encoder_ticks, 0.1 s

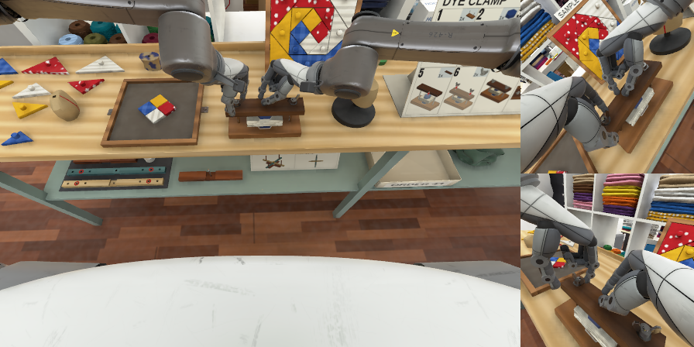R joints 72 58 -77 112 -129 27 -108, 572 -11 957, 0 53 -85, 88 41 25, 0, tips 17 41 134, 18 61 135, 7 47 80, -11 43 71. L joints 86 54 -81 118 -122 63 -111, 542 57 964, 0 0 -100, -92 39 0, 25, tips 14 -23 134, 15 -82 136, 7 -47 80, -11 -43 71. Torso joints 711. Base. Head 0 62. Camera 118 0 1390, 47 0 -88, 0 -100 0
2862,2709,1174,3320,575,2350,824,0,17,41,134,18,61,135,7,47,80,-11,43,71,3027,2659,1123,3387,661,2767,788,25,14,-23,134,15,-82,136,7,-47,80,-11,-43,71,711,0,0,2048,2047,2753

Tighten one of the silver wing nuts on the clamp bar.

2855,2705,1173,3318,565,2353,825,17,13,20,137,18,61,135,7,47,80,-11,43,71,3033,2674,1117,3430,653,2777,817,25,14,-22,134,16,-80,136,7,-47,80,-11,-43,71,709,0,0,2048,2047,2752
